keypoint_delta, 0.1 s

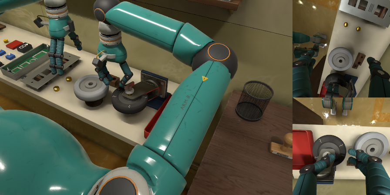R -95 480 584, 0 100 1, -91 -1 42, 32, tips 0 -24 145, 12 25 147, -12 25 147. L -253 442 657, 0 100 -1, 26 1 97, 126, tips 0 75 145, 12 -74 147, -12 -74 147. Base. Camera 624, 1 69 73, 100 -1 0

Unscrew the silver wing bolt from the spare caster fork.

R509500488503500497495500501t500500500i500500499m500500500 L501500500 B500500500
